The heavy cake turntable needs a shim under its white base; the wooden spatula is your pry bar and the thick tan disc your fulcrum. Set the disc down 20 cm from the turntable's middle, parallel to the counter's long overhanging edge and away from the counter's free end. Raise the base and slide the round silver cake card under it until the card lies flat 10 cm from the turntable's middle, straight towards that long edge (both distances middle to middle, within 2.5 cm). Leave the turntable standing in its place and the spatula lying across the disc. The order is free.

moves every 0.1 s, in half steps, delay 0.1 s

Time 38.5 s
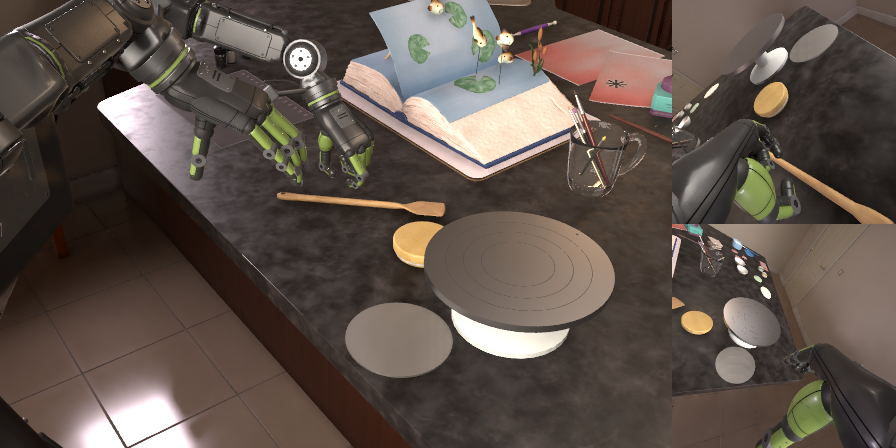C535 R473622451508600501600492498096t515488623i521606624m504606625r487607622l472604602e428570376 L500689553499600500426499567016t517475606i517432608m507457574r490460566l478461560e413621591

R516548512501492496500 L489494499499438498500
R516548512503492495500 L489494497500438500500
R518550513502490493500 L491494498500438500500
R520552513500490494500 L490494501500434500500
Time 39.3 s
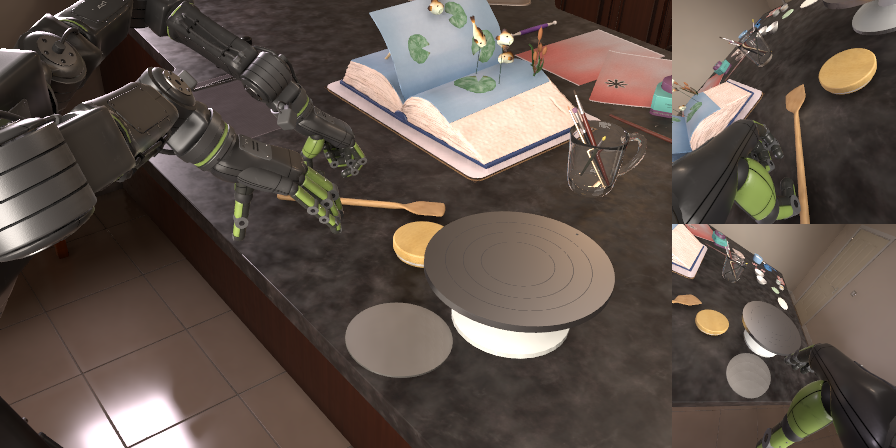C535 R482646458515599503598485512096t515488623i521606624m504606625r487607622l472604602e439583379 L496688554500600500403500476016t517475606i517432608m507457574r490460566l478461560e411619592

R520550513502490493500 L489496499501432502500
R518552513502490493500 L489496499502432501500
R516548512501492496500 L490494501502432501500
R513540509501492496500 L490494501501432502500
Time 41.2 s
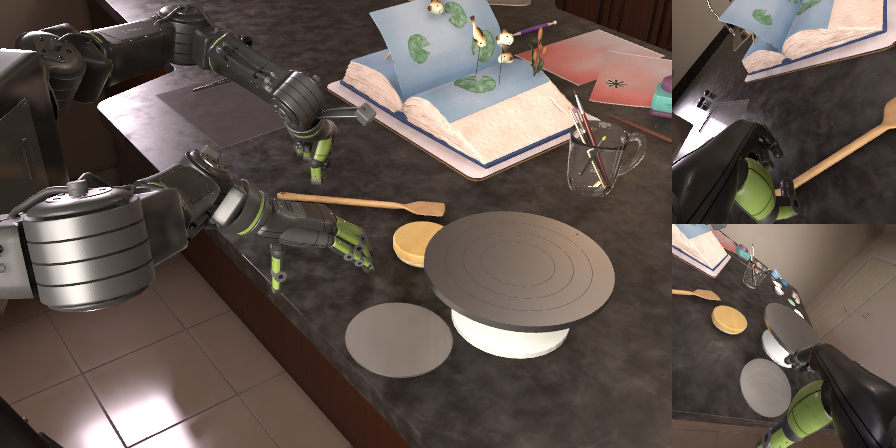C535 R492668465522597506594477526096t515488623i521606624m504606625r487607622l472604602e447599384 L491686555500600500482500402016t517475606i517432608m507457574r490460566l478461560e431633583

L499522496
L501538496
L501548498500498500500
L501546498
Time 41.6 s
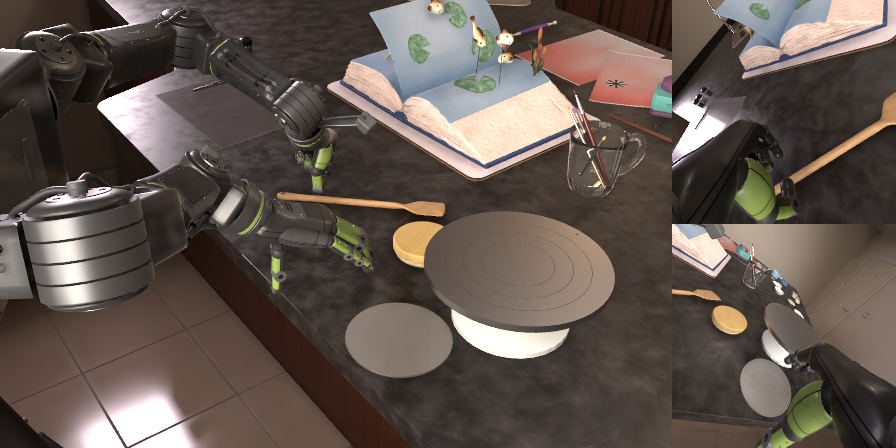C535 R492668465522597506594477526096t515488623i521606624m504606625r487607622l472604602e447599384 L492692555500600500482500402016t517475606i517432608m507457574r490460566l478461560e432635582

L498538499
L498526499502500499500
L497514497
L498504499
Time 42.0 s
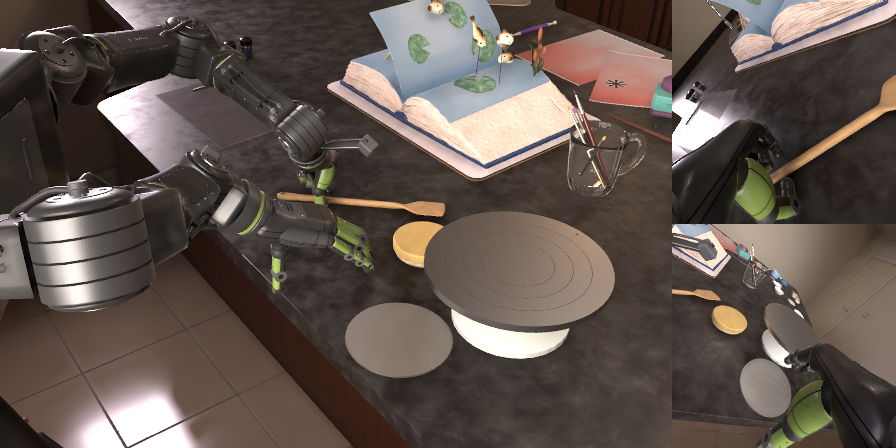C535 R492668465522597506594477526096t515488623i521606624m504606625r487607622l472604602e447599384 L492701555500600500483500401016t517475606i517432608m507457574r490460566l478461560e433638581

hold
hold
Lt501496500i501504501
hold
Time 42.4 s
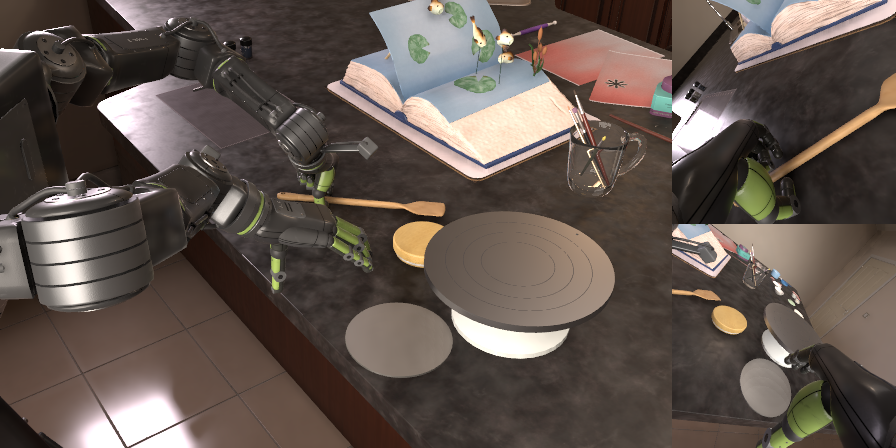C535 R491668464522597506594477526096t515488623i521606624m504606625r487607622l472604602e447599384 L492701555501600500483500401015t517475606i517432607m507457574r490460566l478461560e433638581

Li500504501
Lt500497501i500504501
Li500504501
Lt500498500i500504501
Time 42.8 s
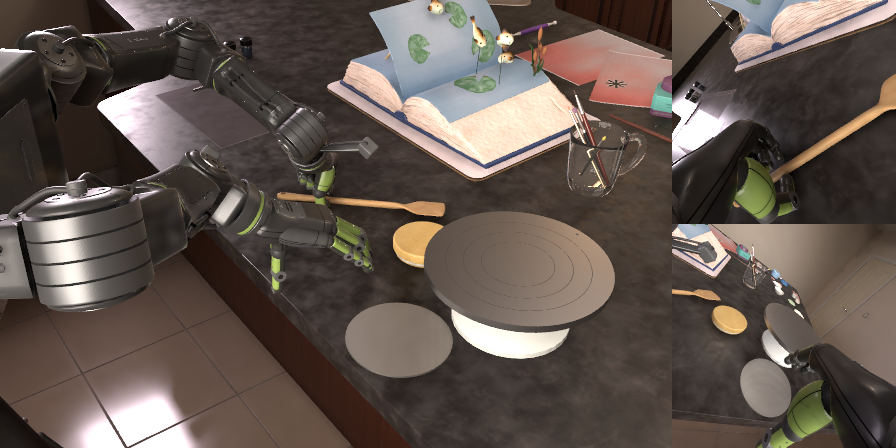C535 R492668465522597506594477526096t515488623i521606624m504606625r487607622l472604602e447599384 L493701555501600500483500401008t517470606i518438607m507457574r490460566l478461560e433638581

Lt500497500i500504501
Lt500497500i500504501
Lt500497500i500504501
Lt500497500i500504501
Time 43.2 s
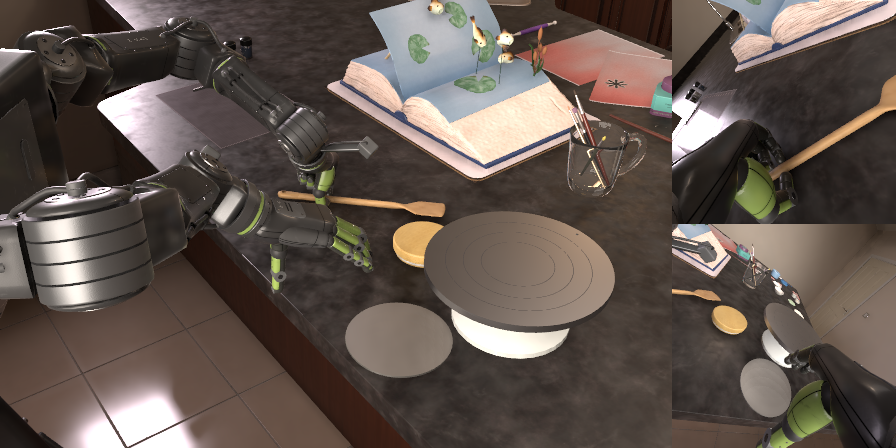C535 R491668465522597506594477526096t515488623i521606624m504606625r487607622l472604602e447599384 L493701555501600500483501401003t517467607i518442608m507457574r490460566l478461560e433638581

Lt500501500i500501500
Lt501498498i501502498m500500499r500500499l501500499
Lt501496497i501504497m500500497r500500497l501500497
Lt501492496i501507497
Lt501486493i502513494m500500497r500500497
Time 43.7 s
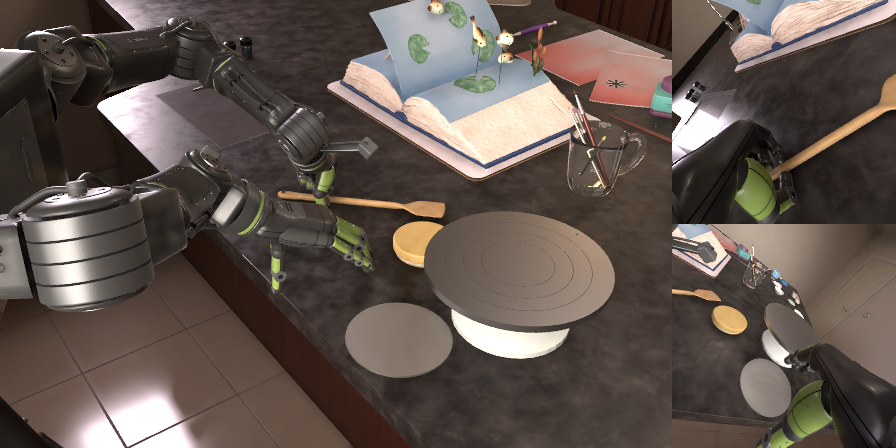C535 R492668465522597506594477526096t515488623i521606624m504606625r487607622l472604602e447599384 L493701555501600500483500401002t518466606i519443606m507457573r490460565l479461559e433638581

Lt503480488i504518489m500500497r500500497l500500498
L496494495t503480488i504518488m500500497l500500498
L496488495t503479488i503520487m500500497r500500497l501499498
L497482497i504520487m500500497r500500497l501499498
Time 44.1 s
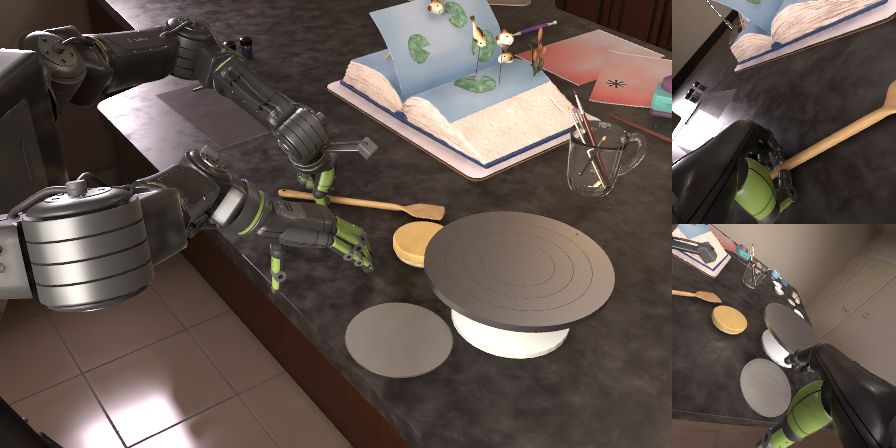C535 R492668465522597506594477526096t515488623i521606624m504606625r487607622l472604602e447599384 L492701555500600500483500401000t518464604i519444606m507456569r490460561l479461556e433638581

L498478499m500500497l500499498
L498468499i504520486m500500497r500499497l500500498
L498456499
R497498497 L498446499m500499498l500499498
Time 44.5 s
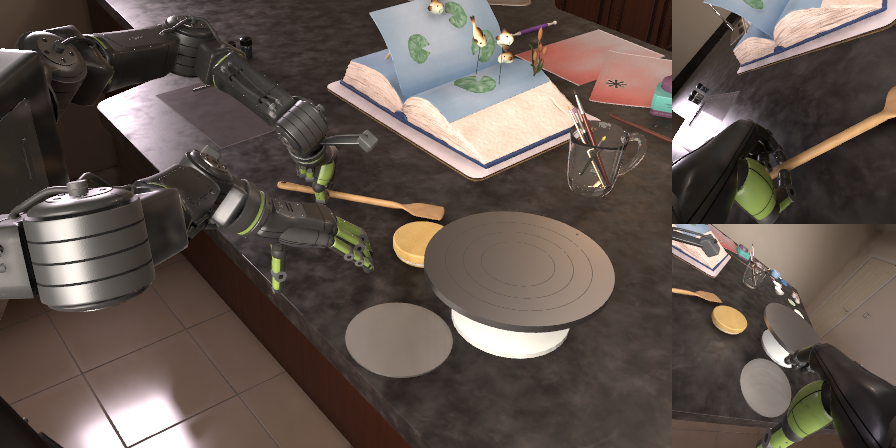C535 R492668465522597506594477526096t515488623i521606624m504606625r487607622l472604602e447599384 L492697555500600500483500401000t517464605i519444607m507456566r490460558l479460553e432637581

L499442498
L499452498m500499498r500499499
L498468499
L498482499
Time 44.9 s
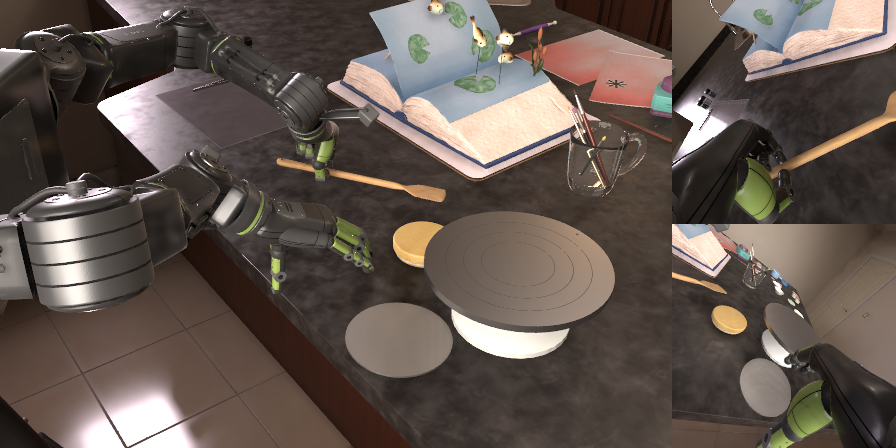C535 R492668464522597506594477526096t515488623i521606624m504606625r487607622l472604602e447599383 L492686555500600500483500401000t517464605i519444607m507455563r490459557l478459551e432634582

Lr499498499
hold
L497498497
hold
Rt517509502i501507497m500503500r500501500
Rt548539497i502520490m500516497r499508497l499502499
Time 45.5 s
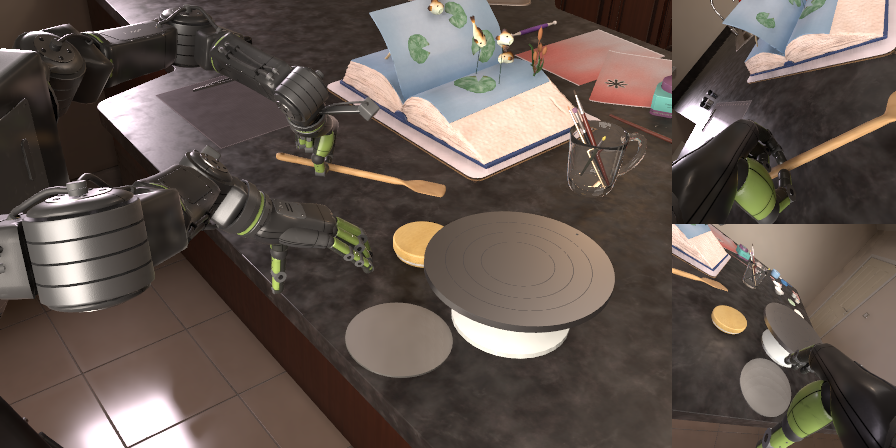C535 R492668464522597506594477526096t515488623i521606624m504606625r487607622l472604602e447599383 L492684554500600500483500401000t517464605i519444607m507455562r490457556l478459551e432634582

Rt560569479i504529482m500529491r498521491l496506496
Rt539589459i505531476m500538482r497526486l492512490
Rt499580455m500530481r496527481l491514487
Rt481550470l492513486
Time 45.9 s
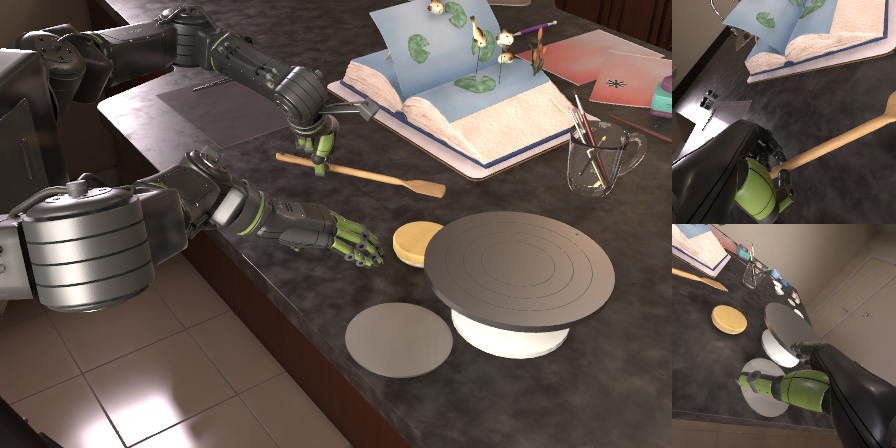C535 R492668464522597506594477526069t579551605i525633608m504636617r486626614l468609599e447599383 L492684554500600500483500401000t517464605i519444607m507455562r490457556l478459551e432634582

Rt481523487m501507493r498510491l495509490
Rt490508496i500504495r499505495
Rt493504499
R498502499m500501499 L499494498500504500500
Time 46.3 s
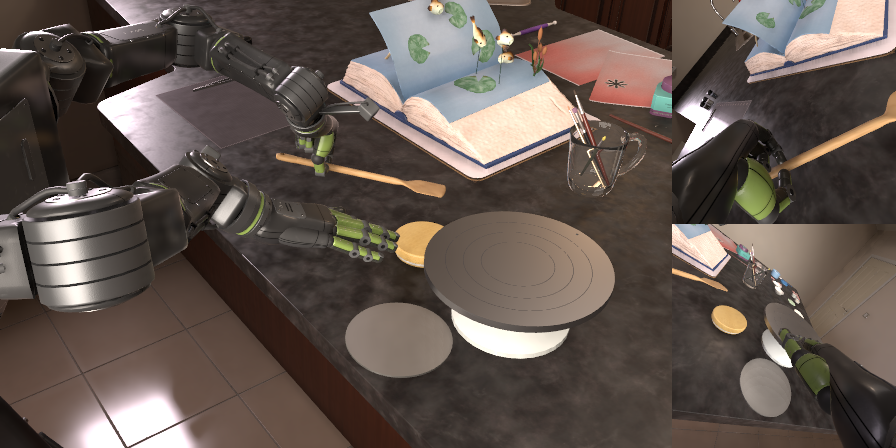C535 R492668464522597506594477526031t560601576i526640601m504653602r482644599l461620589e447599383 L492684554500600500483500401000t517464605i519444607m507455562r490457556l478459551e432634582

R498508499m500501498 L503490495502508499500
R498516501t499501499 L505484490506516500500
R500524500m500501498e506510513 L507480488509522502500
R502534499m500501498e508518512 L508474485509528504500e508490498
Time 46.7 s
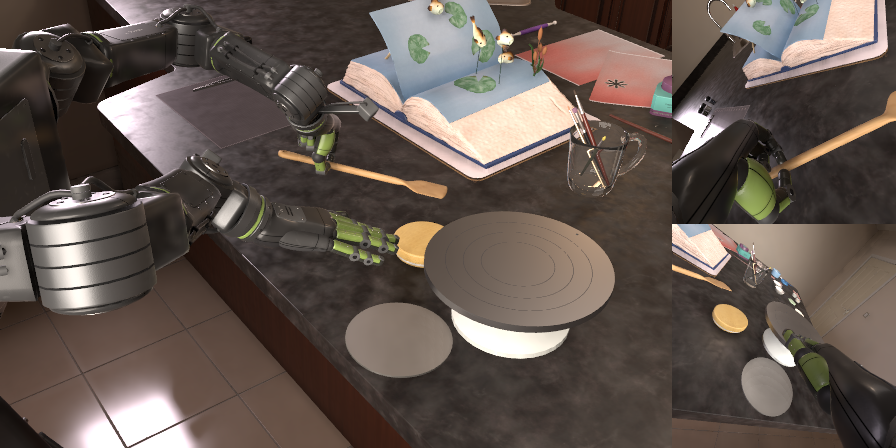C535 R492670465522597506594477526029t555604575i526641600m505653603r482645597l461620589e447601384 L493682554500600502476502403000t517464605i519444607m507455562r490457556l478459551e433633582

R502540499500500500500 L512470484511532503500
R502550499 L514470483513534502500
R502554501 L516474485511534503500
R505558503500502500500 L523480487511536503500
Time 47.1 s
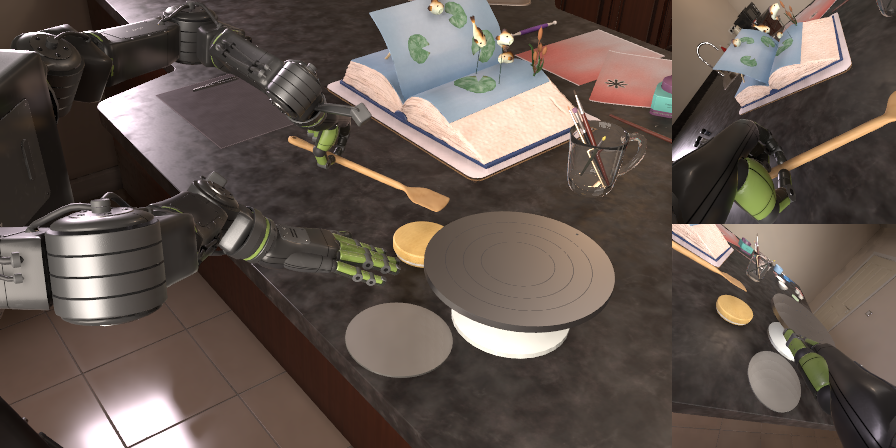C535 R493680465522597506594478526027t555604574i526641600m505651605r482645597l461620588e449606386 L496677551499599511454510411000t517464605i519444607m507455562r490457556l478459551e435632581

R509556504 L531486491511536503500
R518546505 L540494495511534503500
R524534505 L546498495513532502500
R527522507 L550500485516530506500
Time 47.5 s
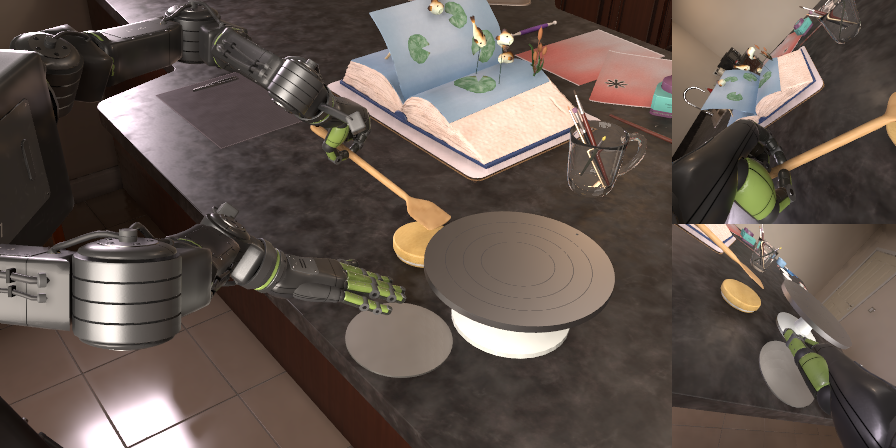C535 R496692466521598505594478525027t555604574i526641600m505651605r482645597l461620588e451615389 L504674550500598520432515428000t517464605i519444607m507455562r490457556l478459551e436631580

R529512506 L550498471517524510500t504480488i504520485
R529504506 L545496455520512511500
R529498506 L537494450522504512500e569508436
R527496507 L530496452520500511500e559504439
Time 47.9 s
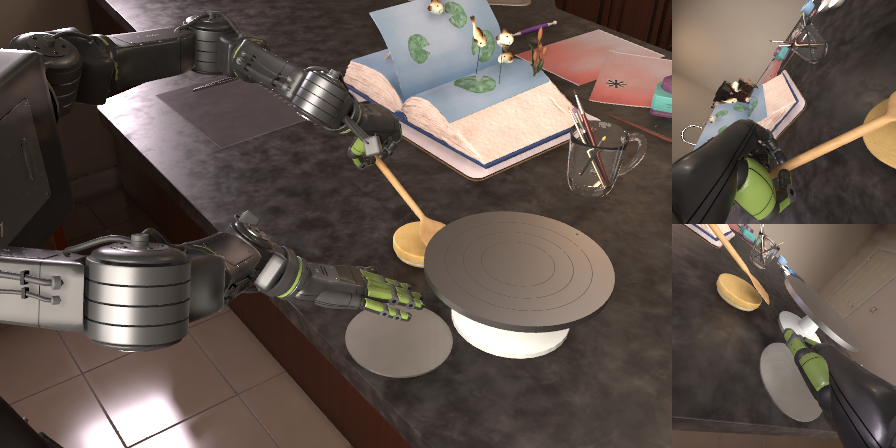C535 R502696468521598505594478525027t555604574i526641600m505651605r482645597l461620588e452619392 L515674545497594534420518443000t517464605i519444607m507455562r490457556l478459551e446634573

R523496506 L522500460515500510500e544504450
R516496504 L513506473510500507500
R509498504 L507508481507500504500
R502498501 L501504489
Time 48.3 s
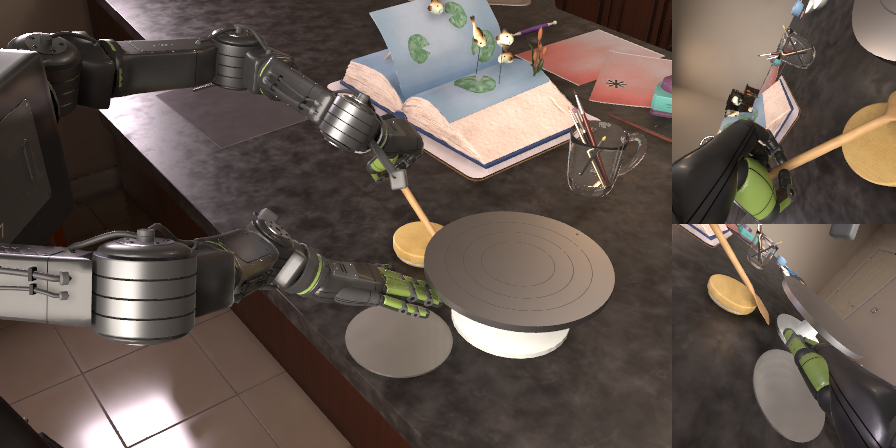C535 R508696469521598505594478526027t555604574i526641600m505651605r482645597l461620588e452619395 L520674536490589545418518445000t518464605i519444607m507455562r490457556l478459551e456635561

L499500496
hold
hold
R499490498
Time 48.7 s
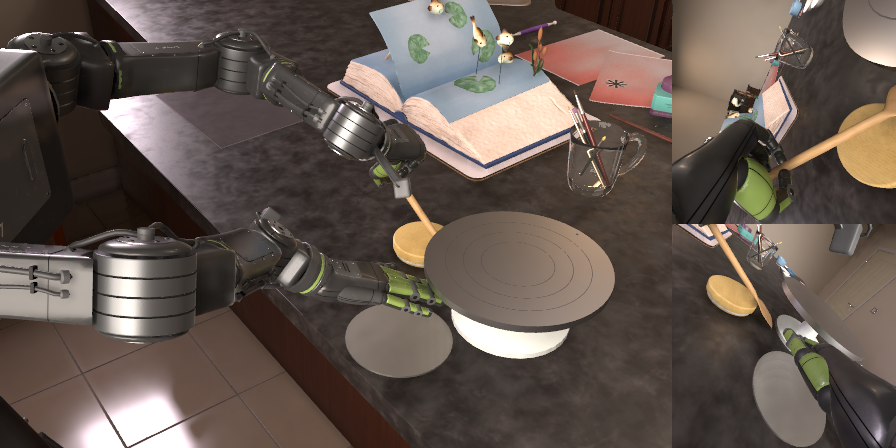C535 R509696470521598506594478525027t555604574i526641600m505651605r482645597l461620588e453619396 L521675535489588546418519445000t518464605i519444607m507455562r490457556l478459551e457636560

R499484498 L498498499498500501500
R501480498502498499500 L495498497
R501478498 L493498498499500502500
R501478498 L493496496499500502500
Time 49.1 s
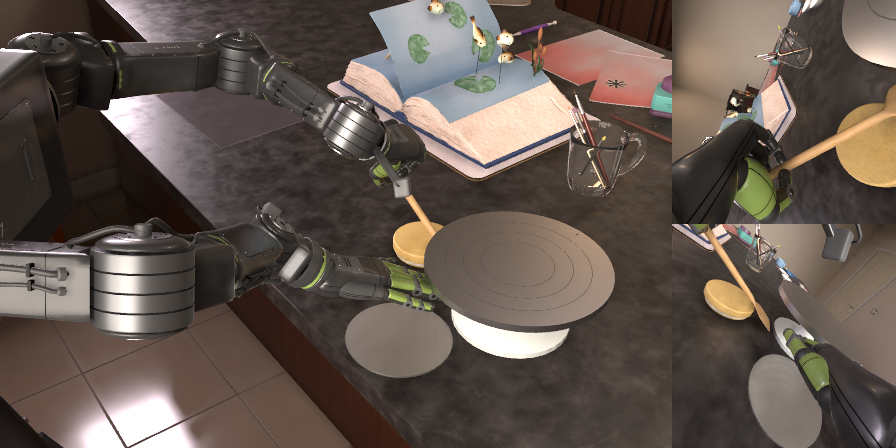C535 R509693469521597506594478526027t555604574i526641600m505651605r482644598l461620588e452617395 L521676535489588545418518445000t518464605i519444607m507455562r490457556l478459551e457636560

R502476499r500501498 L493496498497498503500
R504476501r500504495 L493496498
R504476501 L493498498499500502500
R504478499r500505495
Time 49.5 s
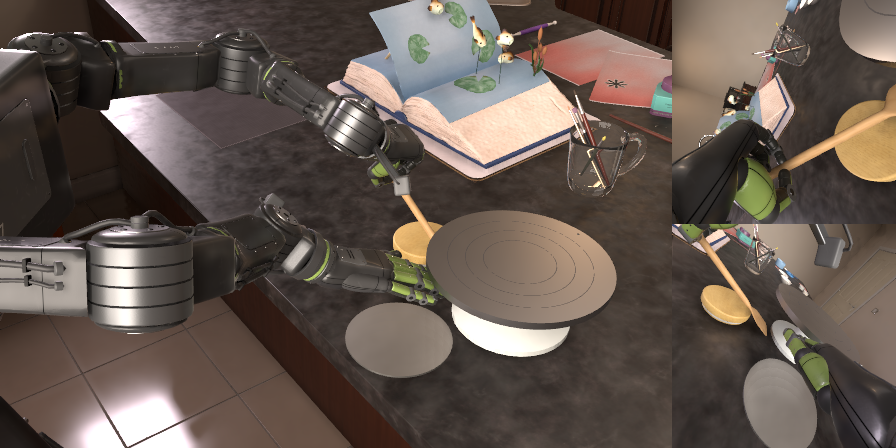C535 R510690470520598507594479526027t555604574i526641600m505651605r482640603l461620588e452615395 L520676535486589544418515444000t518464605i519444607m507455562r490457556l478459551e457636560

R501480498r500506494 L495498497
R501486498r500506493 L496500495498500499500
Rm500503496r500507491 L498504492495500497500t504480489i505520484
Rr500508489 L498508492495500497500
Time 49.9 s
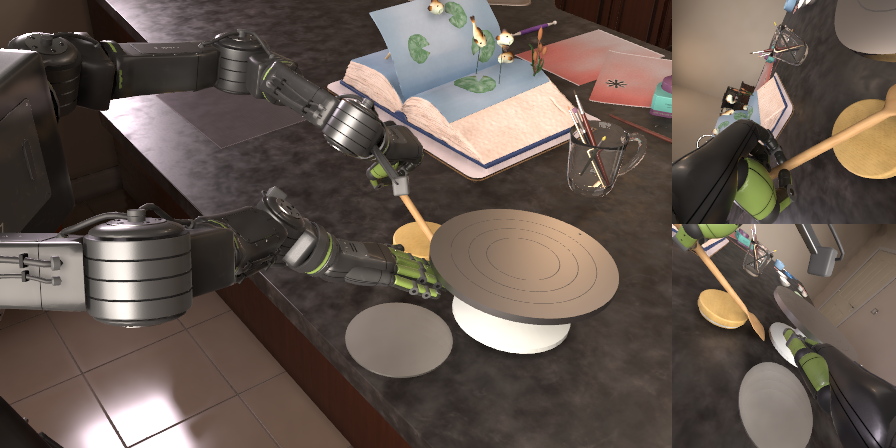C535 R511688470520598507594479526027t555604574i526641600m505651606r482641602l461621588e452613395 L519676534486590542418514444000t518464605i519444607m507455562r490457556l478459551e457636560

R498494499r500507492 L498510492494500495500
Rr500506492 L500510492494500495500
Rr501505493 L500510492494500495500
Rr501506492 L499510490494500495500
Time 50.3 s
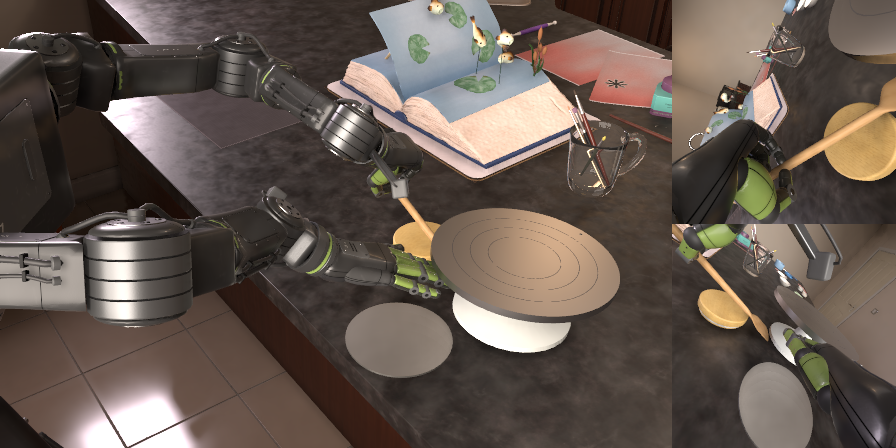C535 R511688470520598507594479526027t555604574i526641600m505651606r482643599l461621588e452613395 L520679533489592538418514444000t518464605i519444607m507455562r490457556l478459551e456637560

L497510490494500495500
Rr500506493 L498508492494500495500
L498506494495500497500
hold
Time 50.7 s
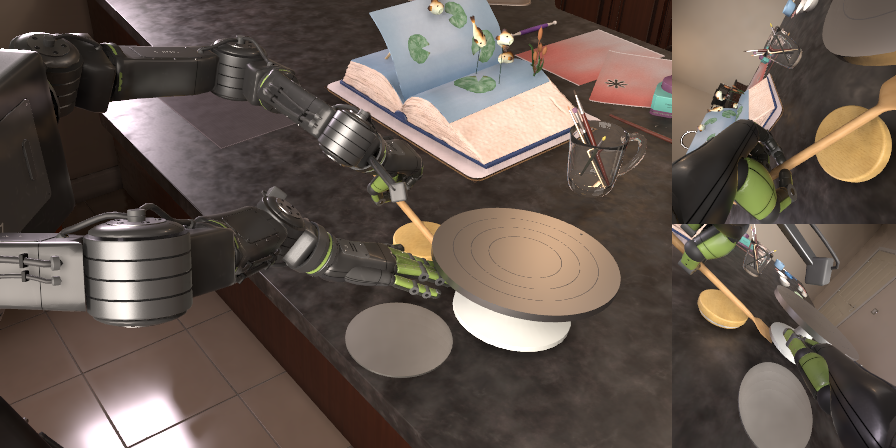C535 R511688470520598507594479526027t555604574i526641600m505651606r483646596l461621588e452613395 L520682531492593535419514443000t518464605i519444607m507455562r490457556l478459551e455639561

Rr500504495l499502497 L497500497
hold
Rr499504494
L498496499
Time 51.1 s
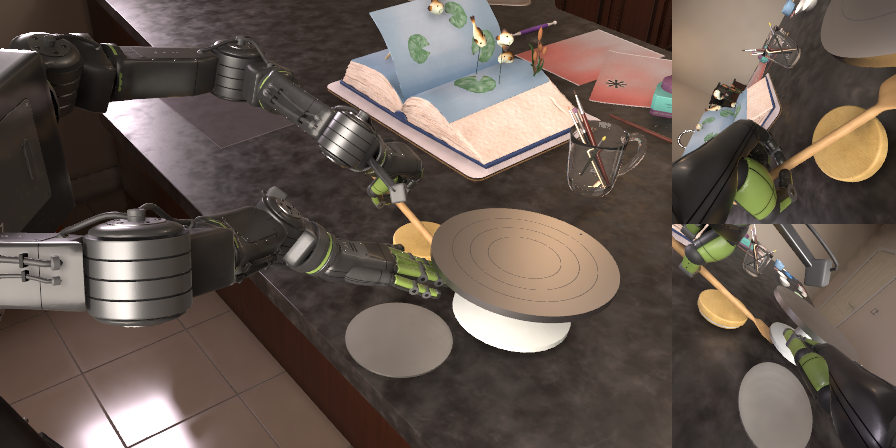C535 R511688470520598507594479526027t555604574i526641600m505651606r483646597l460621588e452613395 L520683530492594534419513443000t518464605i519444607m507455562r490457556l478459551e455639561

R498496499
R496506499499500496500r500505493
R491516498
R484528496499500496500
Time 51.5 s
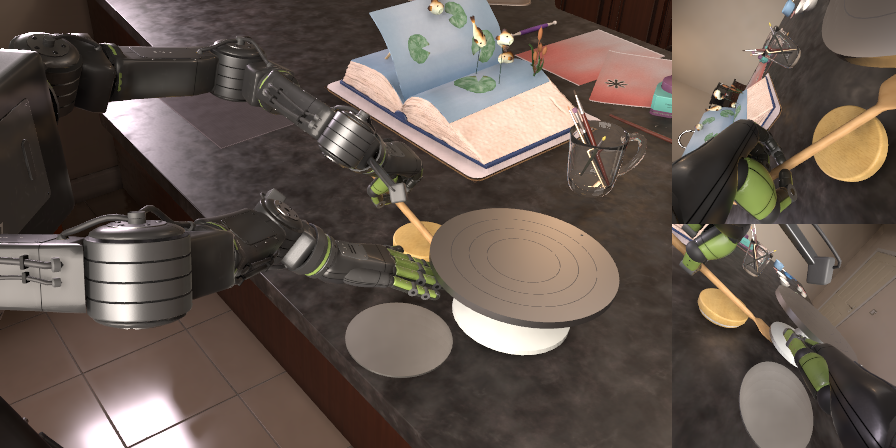C535 R511689470522597506594478526027t555604574i526641600m505651606r482645598l460621588e452614395 L520683530492594534419514443000t518464606i519444607m507455562r490457556l478459551e455639561

R473536493r500505492
R450538487498500501500r500504493 L496500499497500497500
R428534481499500502500r500501498 L494504502492500494500
R408522485496502509500r499500500 L493510504489500491500
